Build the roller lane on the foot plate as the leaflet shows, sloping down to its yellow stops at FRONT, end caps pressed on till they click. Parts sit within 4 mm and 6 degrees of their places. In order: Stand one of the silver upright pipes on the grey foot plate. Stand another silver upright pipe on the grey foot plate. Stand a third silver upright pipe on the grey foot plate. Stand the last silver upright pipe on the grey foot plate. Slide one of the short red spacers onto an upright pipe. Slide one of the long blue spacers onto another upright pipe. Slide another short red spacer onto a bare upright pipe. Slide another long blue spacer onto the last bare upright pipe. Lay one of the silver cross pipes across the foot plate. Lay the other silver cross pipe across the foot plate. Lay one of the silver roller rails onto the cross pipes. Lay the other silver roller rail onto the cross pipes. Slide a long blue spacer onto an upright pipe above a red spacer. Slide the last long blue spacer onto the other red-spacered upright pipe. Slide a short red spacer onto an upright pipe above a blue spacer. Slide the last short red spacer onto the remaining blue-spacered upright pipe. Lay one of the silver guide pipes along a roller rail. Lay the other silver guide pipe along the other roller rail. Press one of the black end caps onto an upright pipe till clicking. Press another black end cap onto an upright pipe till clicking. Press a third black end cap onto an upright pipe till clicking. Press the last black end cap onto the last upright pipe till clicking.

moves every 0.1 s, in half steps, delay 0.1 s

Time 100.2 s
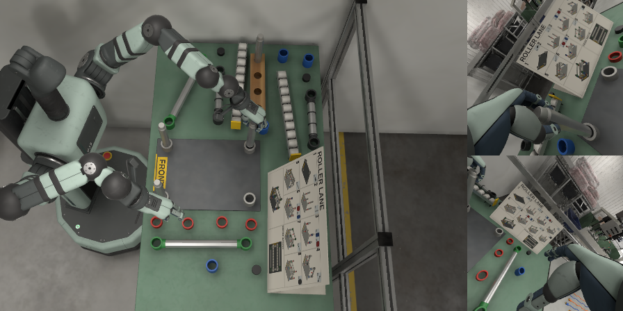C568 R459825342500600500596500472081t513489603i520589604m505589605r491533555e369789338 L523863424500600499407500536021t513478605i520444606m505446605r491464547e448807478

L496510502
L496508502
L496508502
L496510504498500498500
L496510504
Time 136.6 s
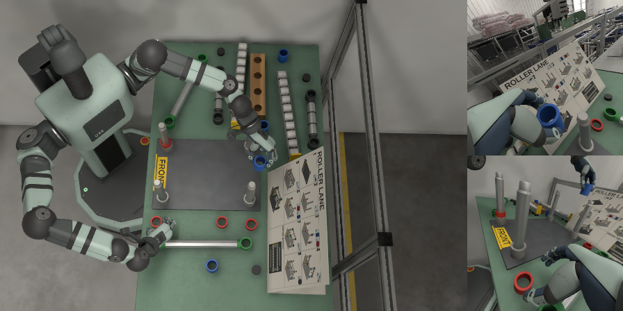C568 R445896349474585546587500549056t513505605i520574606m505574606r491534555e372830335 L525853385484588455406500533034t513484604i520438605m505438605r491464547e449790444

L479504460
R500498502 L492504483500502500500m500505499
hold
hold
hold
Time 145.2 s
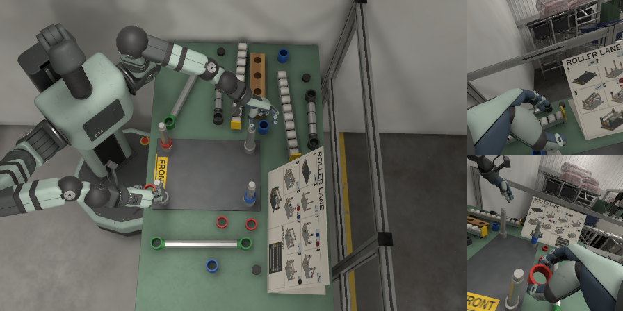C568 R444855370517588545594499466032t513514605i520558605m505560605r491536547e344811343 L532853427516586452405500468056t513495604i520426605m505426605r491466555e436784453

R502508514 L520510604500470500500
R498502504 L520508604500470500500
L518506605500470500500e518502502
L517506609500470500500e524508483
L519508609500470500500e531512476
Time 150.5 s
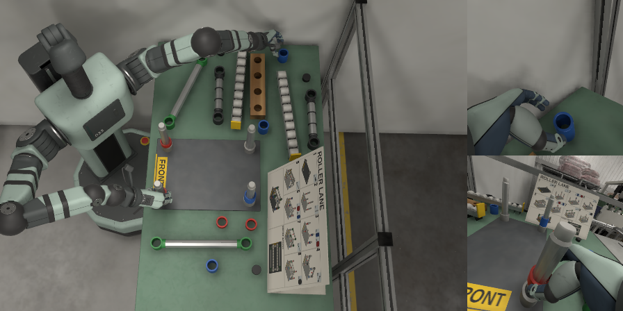C568 R448892376518588545593500464032t513514605i520558605m505560605r491536547e356824335 L552895524552585490481500402056t513495604i520426605m505426605r491466555e485806468

R496534502
R496528500
R496518500
R498510498
hold
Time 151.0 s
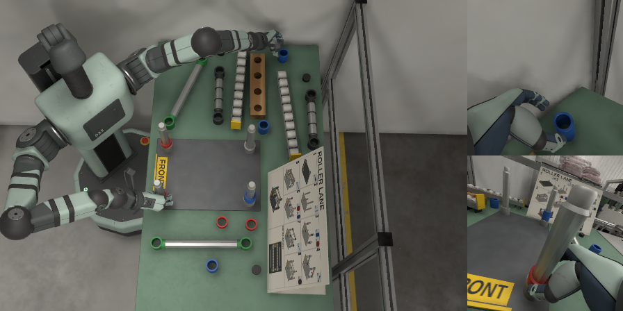C568 R448899376518587545593499464032t513514605i520558605m506560605r491536547e358827334 L552895524552585490481500402056t513495604i520426605m505426605r491466555e485806468

hold
L502504500
L506510499
L510520497e517522494
L512530497500502498500
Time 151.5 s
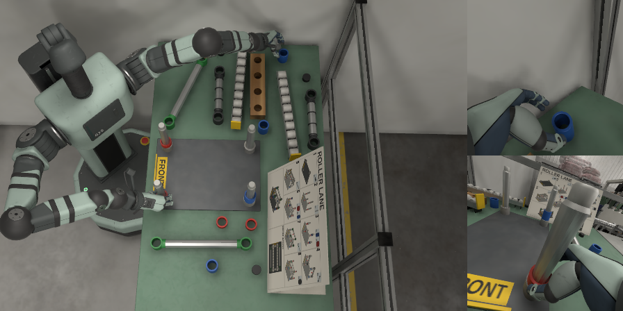C568 R448899376518588545593499464032t513514605i520558605m506560605r491536547e358827334 L553898524552585490482500402056t513495604i520426605m505426605r491466555e487809467

L513536494
L514534496
L510524497
L506514499
hold
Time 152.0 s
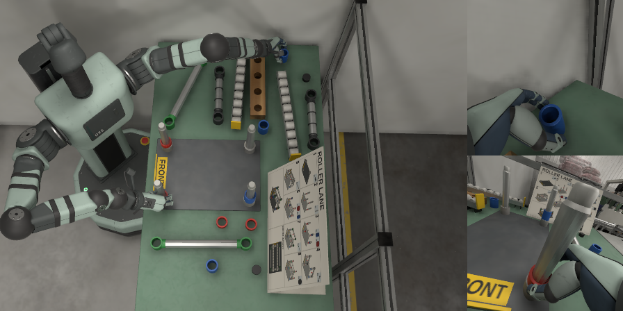C568 R448899376518588545593499464032t513514605i520558605m506560605r491536547e358827334 L557905523552585489481500402056t513495604i520426605m505426605r491466555e492814468

hold
hold
Rt501508499i499497500m500495499 Lt500495500i500504500m500504500
Rt500499500i500499500m500499500 Lt500491500i500507500m500507500
Ri500501500m500501500 Lt500488500i500510500m500510500
Lt500488500i500511500m500511500
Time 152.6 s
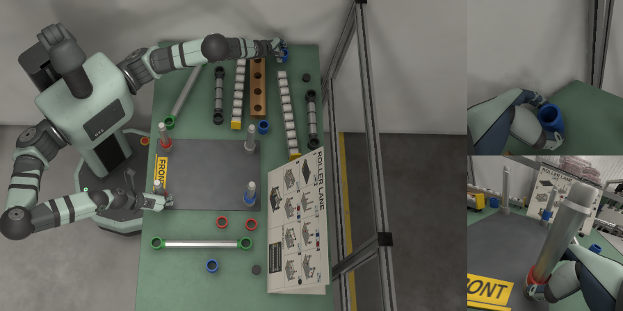C568 R448899376518588545593499464035t513512605i520559606m506560606r491536547e358827334 L557906523552585490481500402042t513488604i520433605m505432605r491466555e492815468

Rt499500500i500502500m500501500 Lt500489500i500512500m500511500
Rt500499500m500501500 Lt500502500i500507500m500501499
Rt500495500i500505500m500506500 Lt500496499i499501499m500501498
Rt500493500i500510500m500511500r500499504 Lt501488498i499501499m500503498r500500498
Rt500493500i500511500r500498505 Lt502483497i499503499m500506499
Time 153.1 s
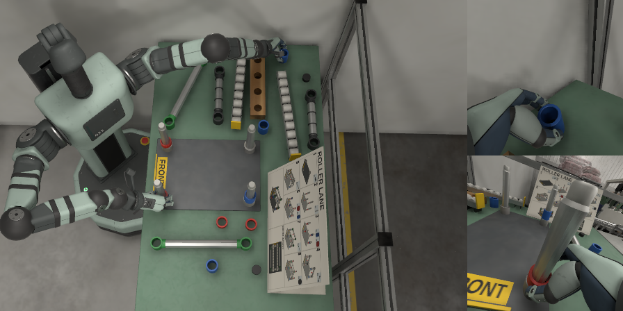C568 R448899376518588545593500464045t513508605i521564606m506566606r491536547e358828334 L557906523552585490481500402035t512485604i520438605m505437605r491466555e492815468

Rt500497500m499506500r500498506 Lt501486497m500506499r500500497
Rt499500500r500499505 Lt501486497i499508499m500509498
Rt500501500i499502500r500500504 Lr500500498
R498494498 L498492500r500500498
R495484493 L498480500r500500498
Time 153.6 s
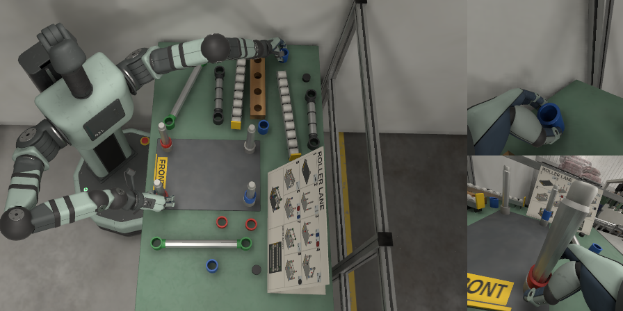C568 R448899376518588545593500464054t513505605i520572606m505572606r491534555e358827334 L557905523552585490481500402033t513483604i520437605m505437605r491466552e492815468

R493462489500502500500 L496458496500506500500
R490438487496502500500 L495432493500514500500m500508498r500499498
R491416493490504503500 L492418485500522500500
R496404498485506506500 L489414475500532500500
R500396500481506508500e499428546 L484418466500536502500r500499498
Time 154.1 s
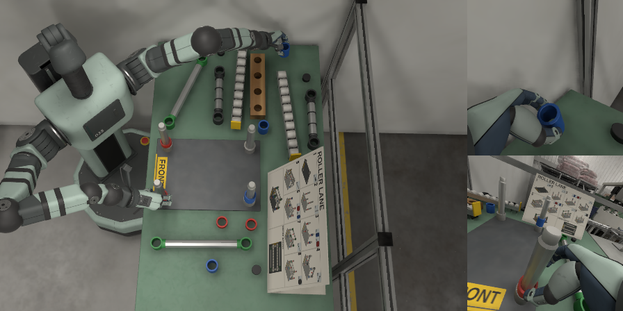C568 R447881373517591539592499461054t513506605i520573606m505572606r491534555e353815340 L556888519550585482465500406033t513483604i520437605m505438605r491465549e482803469

R500396500479508509500e500432550 L483424456500536502500
R501398490479508511500 L479430444500536500500
R503400473481508510500 L476438436500538500500
R506412453481508510500 L474446433500538502500e452470486
R512434432481506510500 L472452431500536502500e462482468
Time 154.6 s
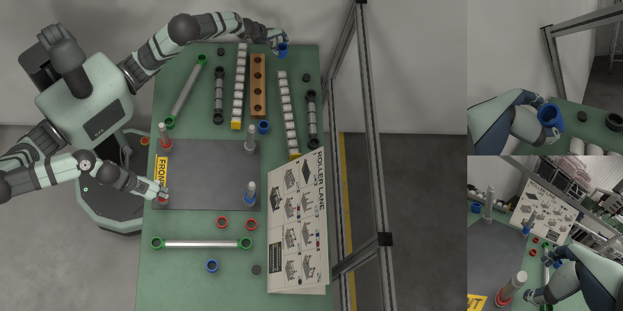C568 R448855367511597520589500455054t513506605i520573606m505572606r491534555e353799353 L550871503539586466435500424033t513483604i520437605m505438605r491464547e467791467

R518458413481506510500 L471458425500536500500e466488466
R519480405481508510500 L472466421500538500500e471494463
R515496408481508508500 L473468423500538500500e472494471
R514506414483506508500 L471472423500536502500e468490482
R510512434487504506500 L468472421500536502500
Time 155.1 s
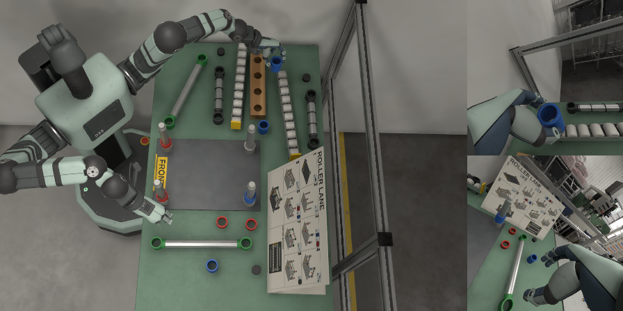C568 R453850342502600503586500449054t513506605i520573606m505572606r491534555e361797357 L543862482525586456413500450033t513483604i520437605m505438605r491464547e458788459

R504518465492502503500 L468474419500536500500
R500516486 L468476417500538500500e480500470
L468478415500538500500e486506463
R498502500500502500500 L470480413500536500500e481502474
L470480413500536502500
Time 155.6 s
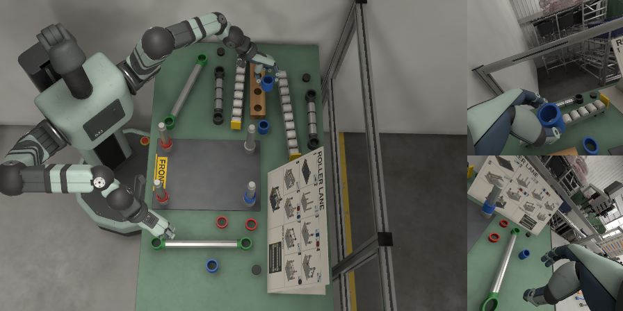C568 R454853337500600500585500448054t513506605i520573606m505572606r491534555e364798356 L534856458509587451402500483033t513483604i520437605m505438605r491464547e451788452

L470478417500538500500
L470480417500538500500
L472484419500534500500
L474488420502528500500
L476496434500520500500
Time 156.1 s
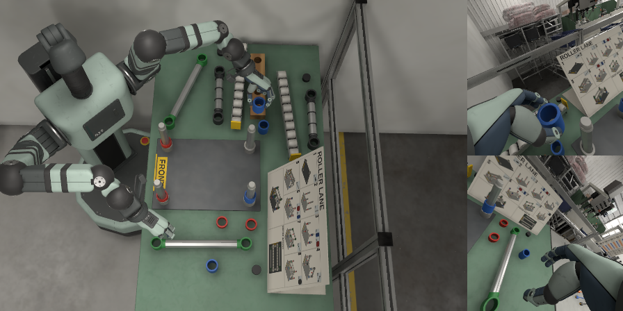C568 R454853337500600500585500448054t513506605i520573606m505572606r491534555e364797356 L526851435493587452401500515033t513483604i520437605m505438605r491464547e446787449

L481506458500510500500
L487510479
R498498502
hold
hold
